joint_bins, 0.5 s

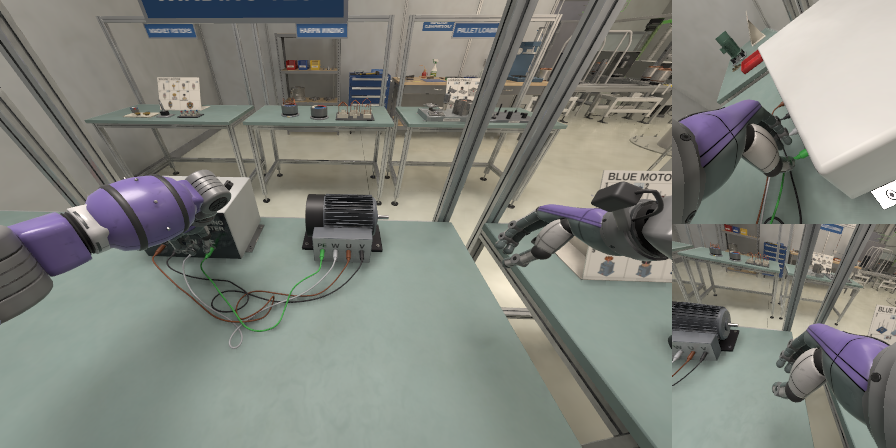R joints 124 90 -97 134 66 -62 78, 434 -278 243, 13 35 -93, 94 -34 0, 23, tips 15 28 124, 24 66 125, 6 66 125, -10 40 66. L joints 96 47 -85 75 48 -98 120, 564 395 88, 4 0 -100, 2 -100 0, 18, tips 15 -31 124, 24 -64 125, 6 -64 125, -10 -40 66. Torso joints 472. Base. Camera 152 4 522, 78 4 -63, 5 -100 0

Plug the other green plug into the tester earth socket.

128 128 128 128 128 128 128 61 128 128 128 128 128 128 128 128 128 128 128 128 120 115 128 103 123 143 124 49 128 128 128 128 128 128 128 128 128 128 128 128 128 128 128 128
